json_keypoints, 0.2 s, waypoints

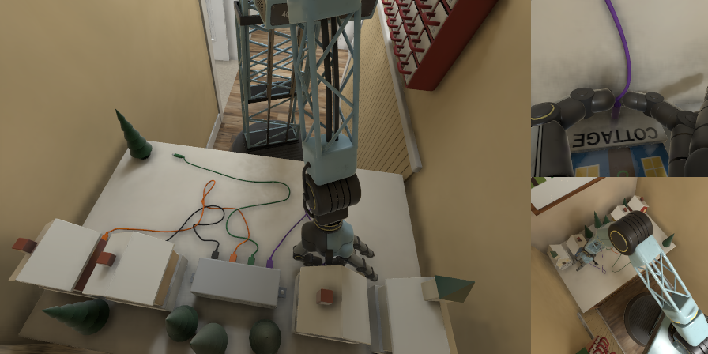R 808 -118 20, 27 8 -96, 31 93 17, 8, tips 0 -18 158, 30 116 165, 0 14 161, -30 113 166. Base. Camera 923 -321 676, -52 15 -84, 24 97 2
{"arm": {"points": [775.6, -128.0, 134.8, 804.0, -131.4, 17.4, 812.8, -105.1, 22.1], "thumb": [0.0, -17.8, 158.2], "index": [30.3, 115.6, 164.9], "middle": [0.0, 13.6, 160.6], "ring": [-30.3, 113.2, 166.1]}, "base": [0.0, 0.0, 0.000]}

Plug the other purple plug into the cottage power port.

{"arm": {"points": [779.3, -122.5, 134.9, 803.6, -128.3, 17.0, 810.5, -107.4, 19.5], "thumb": [0.0, -16.3, 158.2], "index": [30.3, 125.1, 156.8], "middle": [0.0, 7.6, 160.1], "ring": [-30.3, 124.8, 156.5]}, "base": [-0.1, 0.0, 0.000]}
